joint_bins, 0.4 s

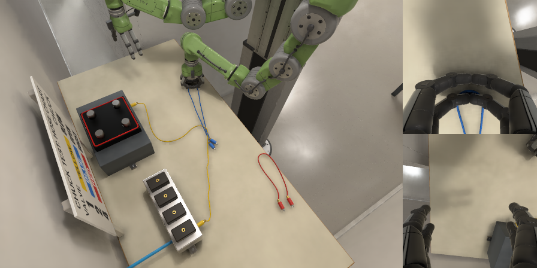R joints 36 -31 95 53 108 161 -18, 377 -416 186, 0 0 -100, 0 100 0, 126, tips 18 -74 147, 18 74 147, -18 74 147, -18 -74 147. L joints -72 8 7 92 129 136 168, 203 -191 -1, 0 0 -100, -84 55 0, 0, tips 18 8 130, 18 -4 131, -18 -5 131, -18 6 131. Torso joints 779. Base. Camera 700 440 895, -34 -38 -86, -76 65 1

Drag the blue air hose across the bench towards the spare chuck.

128 128 128 128 128 128 128 255 128 128 128 128 128 128 128 128 128 128 128 128 129 135 126 121 130 125 129 0 128 128 128 128 128 128 128 128 128 128 128 128 128 128 128 128
